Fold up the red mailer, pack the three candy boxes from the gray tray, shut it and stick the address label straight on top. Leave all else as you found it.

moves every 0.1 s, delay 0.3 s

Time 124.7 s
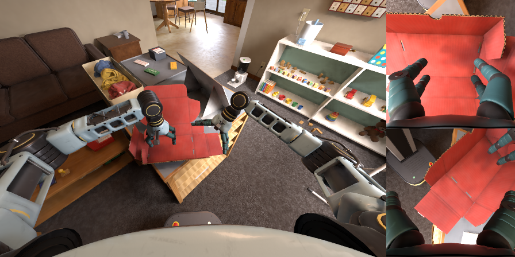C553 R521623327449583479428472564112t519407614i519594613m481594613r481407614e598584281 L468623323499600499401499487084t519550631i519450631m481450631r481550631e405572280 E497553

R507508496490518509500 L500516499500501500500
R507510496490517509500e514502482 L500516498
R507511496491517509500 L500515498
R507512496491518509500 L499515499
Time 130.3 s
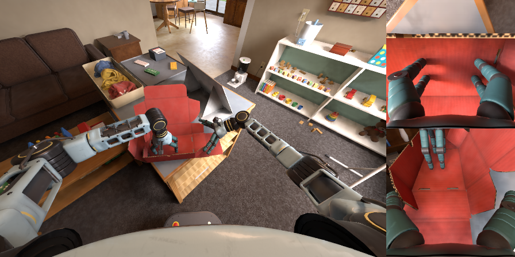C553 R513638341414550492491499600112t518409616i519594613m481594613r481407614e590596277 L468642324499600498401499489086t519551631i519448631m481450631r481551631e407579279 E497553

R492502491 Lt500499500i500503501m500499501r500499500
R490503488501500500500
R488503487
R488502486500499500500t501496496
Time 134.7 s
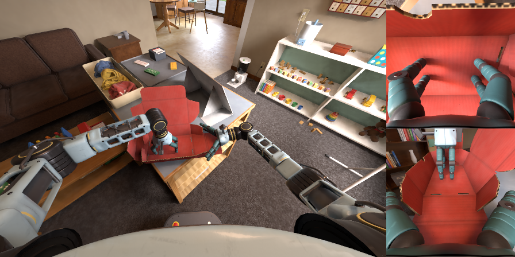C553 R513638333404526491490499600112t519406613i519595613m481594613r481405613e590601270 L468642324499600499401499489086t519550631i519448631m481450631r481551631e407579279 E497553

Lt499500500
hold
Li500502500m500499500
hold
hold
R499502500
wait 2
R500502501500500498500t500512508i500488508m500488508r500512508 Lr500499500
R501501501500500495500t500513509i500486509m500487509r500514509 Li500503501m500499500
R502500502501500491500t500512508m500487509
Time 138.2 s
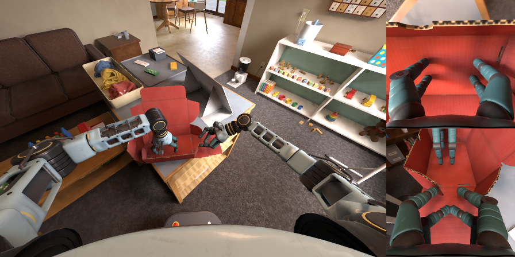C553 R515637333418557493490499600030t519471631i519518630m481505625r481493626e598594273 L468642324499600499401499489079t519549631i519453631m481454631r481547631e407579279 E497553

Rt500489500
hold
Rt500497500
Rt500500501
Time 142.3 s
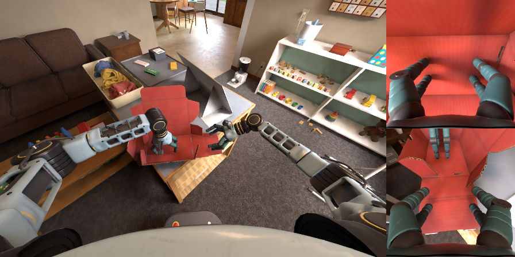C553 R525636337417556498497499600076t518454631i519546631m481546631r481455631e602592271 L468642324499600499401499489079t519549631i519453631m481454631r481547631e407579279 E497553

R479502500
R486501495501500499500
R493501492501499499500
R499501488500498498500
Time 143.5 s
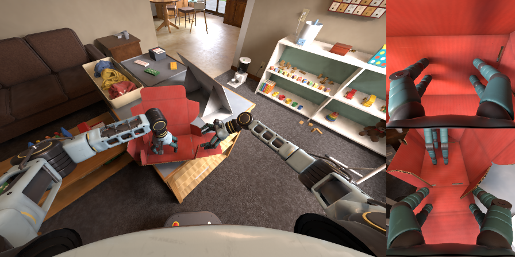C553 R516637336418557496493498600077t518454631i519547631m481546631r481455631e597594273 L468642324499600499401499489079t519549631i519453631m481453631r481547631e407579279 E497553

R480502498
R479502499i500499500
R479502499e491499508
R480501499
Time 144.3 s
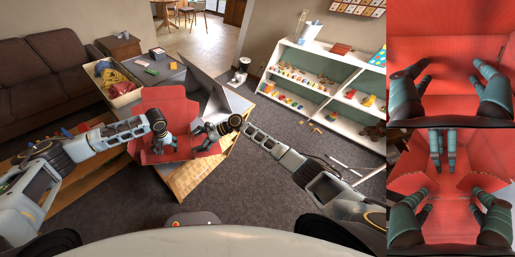C553 R505637333418557493490498599076t518454631i519546631m481546631r481455631e593596276 L468642324499600499401499489079t519549631i519453631m481453631r481547631e407579279 E497553

hold
Rt500500501
hold
hold
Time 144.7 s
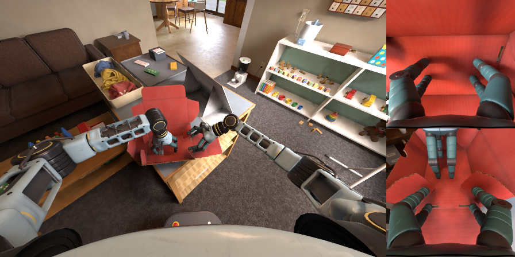C553 R500637333418557493490498599075t519454631i519546631m481546631r481455631e590596277 L468642324499600499401499489079t519549631i519453631m481453631r481547631e407579279 E497553

hold
R513502502
R526501504
R537501506t499500499i500501500
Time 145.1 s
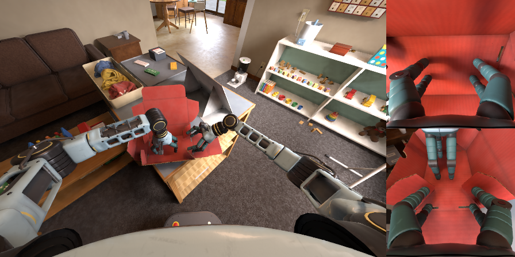C553 R500637333418557493490498599075t519454632i519546631m481546631r481455631e590596277 L468642324499600499401499489079t519549631i519453631m481453631r481547631e407579279 E497553

R538501506
R527502504
hold
hold
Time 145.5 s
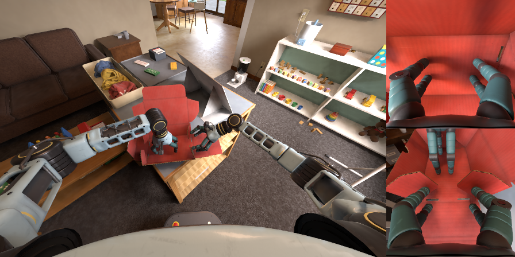C553 R507637334418557493490498599075t519454632i519545631m481546631r481455631e594595275 L468642324499600499401499489079t519548631i519453631m481453631r481547631e407579279 E497553

R501501500
hold
hold
R498502502499499500500t501488500i500511500m500511500r500488500
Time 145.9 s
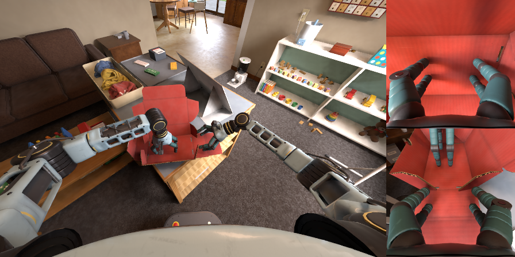C553 R513637335418557493490498599075t518454631i519546631m481546631r481455631e596594274 L468642324499600499401499489079t519549631i519453631m481453631r481547631e407579279 E497553

R496503504499498500500t501482500i500523498m500523498r500476498
R493504507498496500500t500469491i500533490m500533490r500467490
R490504509498494499500t500462482i500539482m500539482r500461482
R488504510498494499500i500529483r500471483
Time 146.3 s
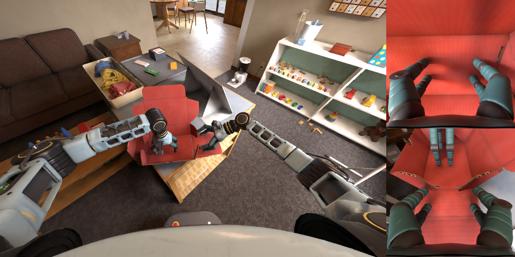C553 R513637335418557492489499599087t518448631i519551631m481551631r481449632e596594274 L468642324499600499401499489079t519549631i519453631m481453631r481547631e407579279 E497553

R487504509498494499500t500484489r500483488
R486505507
R484505505499496499500
R484505502
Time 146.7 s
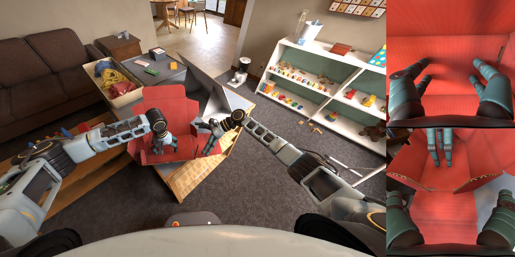C553 R510638338419557486483501599112t519408615i519591616m481590616r481409616e590594279 L468642324499600499401499489079t519549631i519453631m481453631r481547631e407579279 E497553

R485504499500497500500m500501499
R488504495501498500500
R492503492502498501500
R496502488504498501500
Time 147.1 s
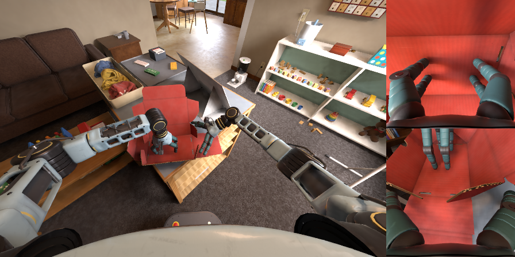C553 R506640339420557481479503598112t519407614i519593614m481594613r481406613e584594283 L468642324499600499401499489079t519549631i519453631m481453631r481547631e407579279 E497553

R500502485505498501500
R500504484506498501500
R500506484506499501500
R497506488505502501500
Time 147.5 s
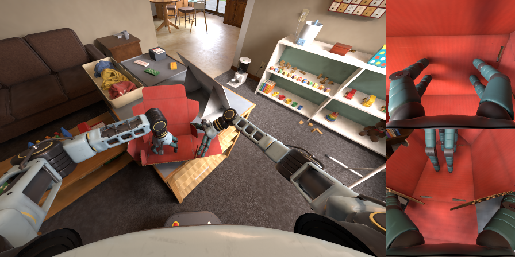C553 R503640336420557481476500597112t519407614i519593614m481594613r481406613e583595282 L468642324499600499401499489079t519549631i519453631m481453631r481547631e407579279 E497553

R495505491503504501500i500501499
R493503495501507500500
R492501497500508500500i500501499
R492499499498507500500
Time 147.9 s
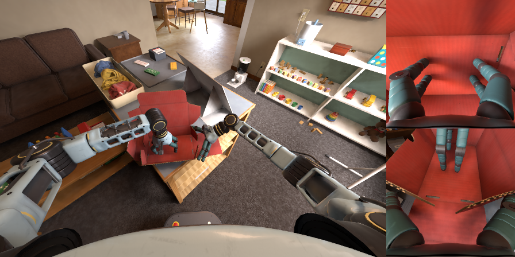C553 R503642332419557485477493597112t519407614i519594613m481594613r481406613e588597278 L468642324499600499401499489079t519549631i519453631m481453631r481547631e407579279 E497553

R492497501496506500500
R492496502494505500500
R492497502495504499500t501499499e499496506
R493498502496503499500
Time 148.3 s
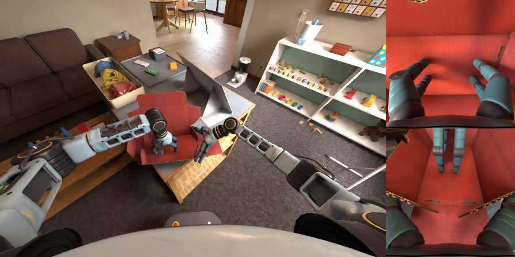C553 R501641331418557492485493599112t518406613i519595612m481594613r481406613e590598275 L468642324499600499401499489079t519549631i519453631m481453631r481547631e407579279 E497553

Rt502499499
R495499500
hold
hold
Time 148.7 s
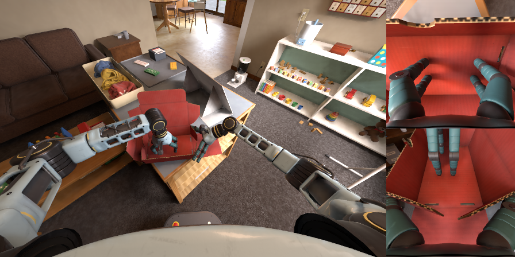C553 R500640332418557492489498599112t517406613i519595612m481594613r481406613e589597276 L468642324499600499401499490081t519550631i519453631m481453631r481549631e407579278 E497553

Rt503499499
R497499500t501500500m500487509r500513509
R498499500t501502502i500497503m500497503r500503503
R499498500t500505505i500494506m500496504r500504504
R500498500m500499501r500501501
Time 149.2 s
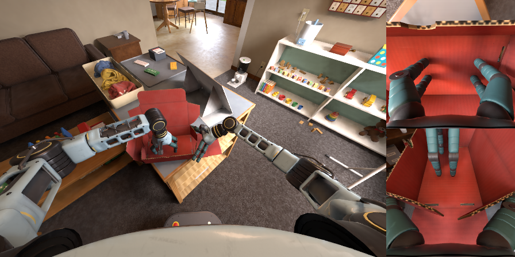C553 R500640332418557492489498599112t518405612i519595612m481594613r481406613e589597276 L468642324500600499401499490081t519550631i519453631m481453631r481549631e407579278 E497553

R500498500t501505504i500494505m500497502r500503502
R500499500
R500499500
Rt501503502i500497502m500498501r500502501
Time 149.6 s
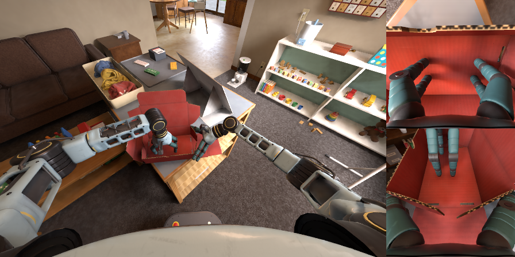C553 R501640332418557492489498599112t517407615i519592615m481588618r481412618e590597276 L468642324500600499401499490081t519550631i519453631m481453631r481549631e407579278 E497553

Rt501504503i500497502m500498502r500503502
Ri500496502m500497502
Rt500504503i500496503m500497502r500503502
Ri500496503
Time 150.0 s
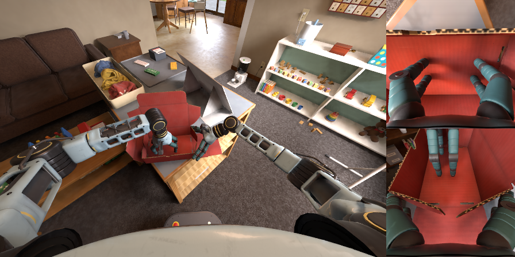C553 R501639332418557492490499599112t518410616i519589617m481586620r481415620e591597276 L468642324499600499401499490081t519550631i519453631m481453631r481549631e407579279 E497553

Rt500504503i500496503m500498501r500503502
Rm500498501
Rt501504503
hold
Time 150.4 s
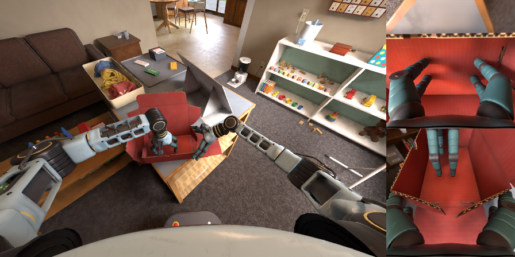C553 R501639332418557492490499599112t518412618i519587618m481583622r481417622e591597276 L468642324499600499401499490081t519550631i519453631m481453631r481549631e407579279 E497553

Ri500496502m500499500r500501500
hold
Rt500504502r500501500
Rt500508504i500493504m500495502r500505502
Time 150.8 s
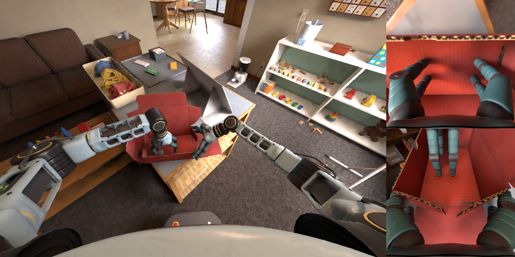C553 R501639332418557492490499599112t518414619i519587619m481581623r481419623e591597276 L468642324499600499401499490081t519550631i519453631m481453631r481549631e407579279 E497553

hold
Rt500507504i500492504m500495502r500505502
Ri500493504
Ri500495503m500499501r500501501
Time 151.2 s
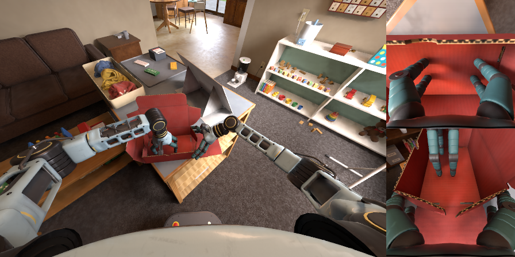C553 R501639332418557492490499599112t518417621i519584620m481578624r481422624e591597276 L468642324499600499401499490081t519550631i519453631m481453631r481549631e407579279 E497553

Rt501504502i500497502m500501500r500499500
Rt501503502i500499501m500503499r500497499
Rt501502502m500504498r500497498
Rt500502502i500499501r500497498
Rt500502501m500503498r500497498
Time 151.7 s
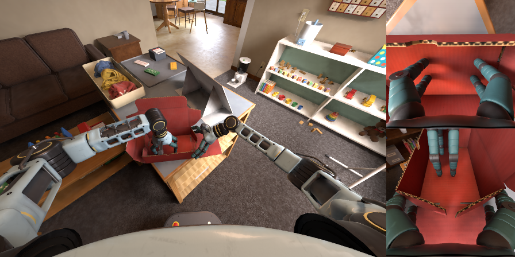C553 R501639332418557492490499599112t518418621i519582621m481577625r481424625e591597276 L468642324499600499401499490081t519550631i519453631m481453631r481549631e407579279 E497553

hold
Rt500505503i500495503m500496502r500503502
Rt500504503m500496502
Rt500503502i500497502m500498501r500502501
Ri500498501m500501499r500499499
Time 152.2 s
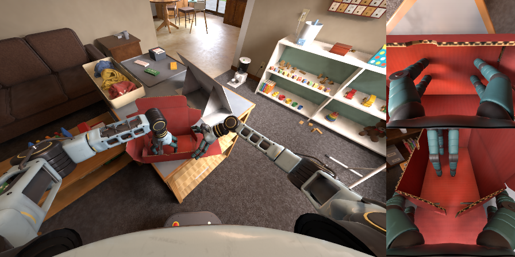C553 R501639332418557492490499599112t518418621i519582621m481580623r481421623e591597276 L468642324499600499401499490081t519550631i519453631m481453631r481549631e407579279 E497553

Rm500502498r500498498
Ri500499501m500502499
Ri500498501
Rt500504502i501496502m500498501r500502501
Rt500505503i501494503m500496502r500504502
Ri501495503 Lt500497500i500502500m500502500r500497500
Rt501504503i501497502m500500501r500500501 L499500499t500489500i500514500m500514500r500485500
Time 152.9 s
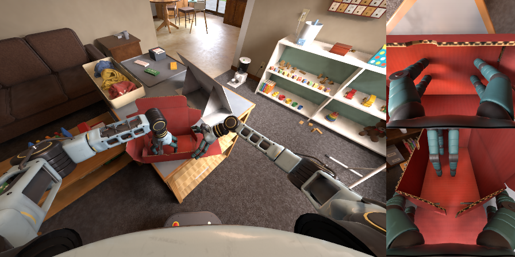C553 R501639332418557492490499599112t518418621i519582621m481579623r481422623e591597276 L468642324499600499401499490081t519550631i519453631m481453631r481549631e407579279 E497553

Rt501503502i500499501m500502499r500498499 L499490499t500479499i500529497m500529497r500470497
Rt501502501m500503498r500497498 L498474499t500469496i500543491m500544490r500456491e495486504
Ri500499500m500503498r500497498 L498458499t500470493i500540486m500541485r500459486
Rm500503498r500497498 L495448497500500499500t500504501i500488502m500488502r500511502
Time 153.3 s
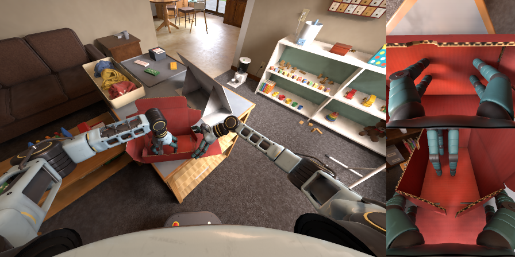C553 R501639332418557492490499599112t518418621i519581621m481576625r481424625e591597276 L468642324499600499401499490070t519544631i519458631m481458632r481543631e407579279 E497553

Rt499500500i500499501 L491445496500500497500i500475506
Rm500502499r500498499 L482446496500500496500
L475448497500500495500
Rt500501500 L468453496500500495500
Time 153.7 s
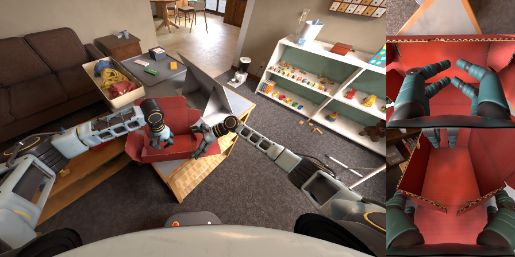C553 R501639331418557492490499599112t519419621i519581621m481579623r481421622e591597275 L467629323500600500401500489021t519523629i519485627m481485627r481515628e405574279 E497553

Rt500502501i500497501m500498501r500502501 L464459495500500494500
Ri500497502 L458467493500500491500
Ri501496502m500497502r500503502 L452472493501500488500
Ri501497502m500499501r500501501 L446477493501500485500
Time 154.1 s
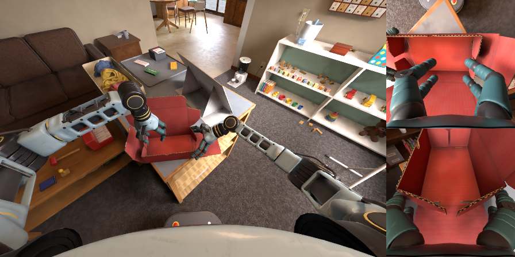C553 R501639331418557492490499599112t518419621i519582621m481581622r481420622e591597275 L459612322506600500401506489051t519533631i519466631m481466631r481533631e398567275 E497553

Ri501498501 L442481493501500484500
Rm500501499r500499499 L445487494501500484500
L449494495502500483500
Rr500499499 L455505495502500482500
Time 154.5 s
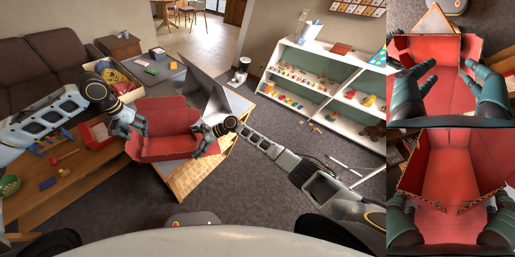C553 R501639331418557492490499599112t518419621i519582621m481578623r481422623e591597275 L444602320519598502403520489051t519534631i519466631m481466631r481534631e386562263 E497553

R501501500 L458515496502500481500
Rt500501501m500501500r500499500 L463524496502500480500
L468531497502500480500
L480537498502499482500
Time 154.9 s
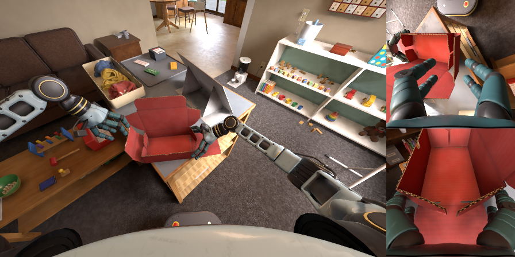C553 R501639332418557492490499599112t518419621i519582621m481579622r481421622e591597275 L428600318539592503408539490051t519534631i519466631m481466631r481534631e379557247 E497553

Ri500499501 L493541499502499484500
L505539500502500487500
L512534501501500491500
L512523501501500495500
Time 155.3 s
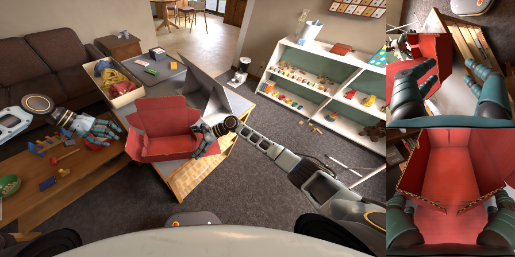C553 R501639332418557492490499599112t518418621i519582621m481580622r481420622e591597276 L419610318559581505420559491051t519534631i519466631m481466631r481534631e377556240 E497553

L509513500
L504505499
hold
hold
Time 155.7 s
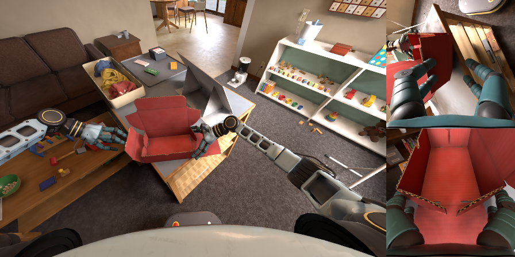C553 R501639332418557492490499599112t518419621i519582621m481580622r481420622e591596275 L422620318567574506427567492051t519534631i519466631m481466631r481534631e378561241 E497553

L504499500500500502500
L509497500500500503500
Ri500498501 L515495501499500506500e500496504
L520494502499500508500
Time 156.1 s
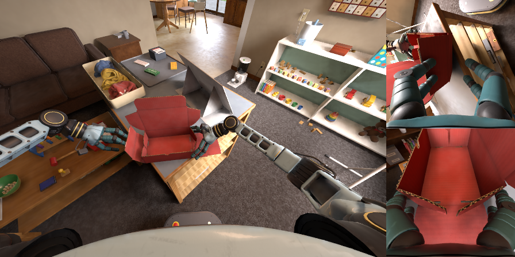C553 R501639332418557492490499599112t518419621i519582621m481580622r481420622e591597276 L422621318567574506427567492051t519534631i519466631m481466631r481534631e378561241 E497553

L523493502499500510500
L524494502499500512500
L525495501499500513500
L524496502499500513500
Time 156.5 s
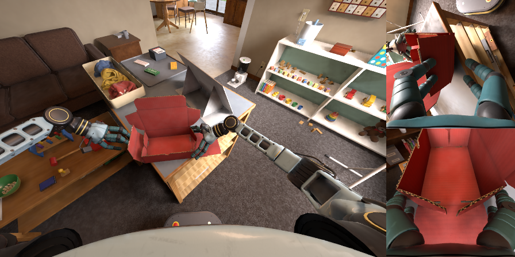C553 R501639332418557492490499599112t518419621i519582621m481580622r481420622e591596276 L427619319562578506422562491051t519534631i519466631m481466631r481534631e378560242 E497553

L524498502499500513500
L522499502499499514500
L521500501499499514500
L520501501499500514500m500500499
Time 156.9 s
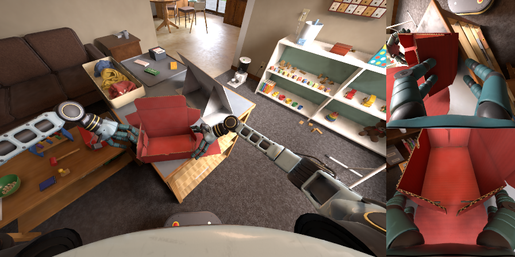C553 R501639332418557492490499599112t518419621i519582621m481580622r481420622e591596276 L434618320550587504414550491051t519534631i519466631m481466631r481534631e379561246 E497553

Rt501501500 L518502501499500513500
L516503500499500514500
L514504500499500514500m500499500
L512504500499500513500
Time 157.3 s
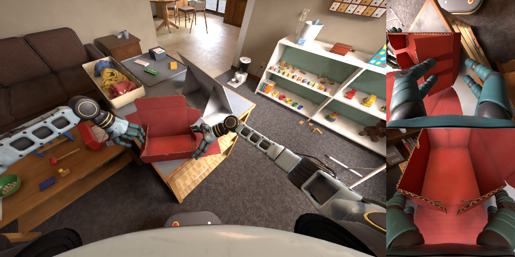C553 R501639332418557492490499599112t518419621i519582621m481580622r481420622e591596276 L440618321536593503407536489051t519534631i519466631m481467631r481534631e381563252 E497553

L510504500499500511500
L507504499499500509500
L505503499i500499501
Lm500499501
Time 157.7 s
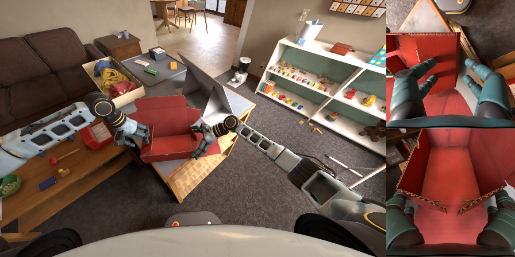C553 R501639332418557492490499599112t519419621i519582621m481580622r481420622e591596275 L444619321521598502403521489051t519534631i519467631m481466631r481534631e385565259 E497553

L501502499
hold
Li500498500
hold
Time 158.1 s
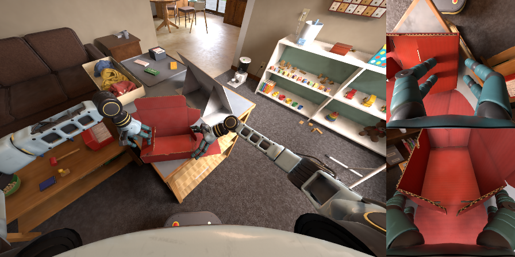C553 R501639332418557492490499599112t519419621i519582621m481580622r481420622e591596275 L445620321515599501402515489050t519534631i519467631m481466631r481534631e387566262 E497553

L501502499500500502500
L502503499499500503500m500501500
L504505499499500506500
L505507500499500509500
L506509500499500510500
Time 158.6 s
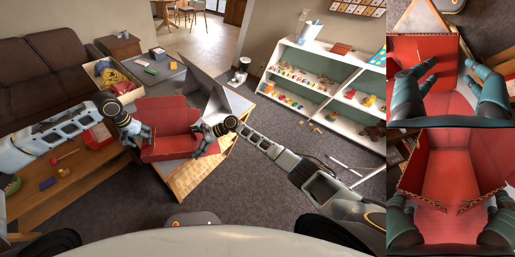C553 R501639332418557492490499599112t519419621i519582621m481580622r481420622e591596275 L445620321514599501402514489052t519534631i519466631m481465631r481534631e387566262 E497553

L506510500499500509500
L505511499500500507500
L504512499500500505500
L502513499500500504500i500499500m500499500
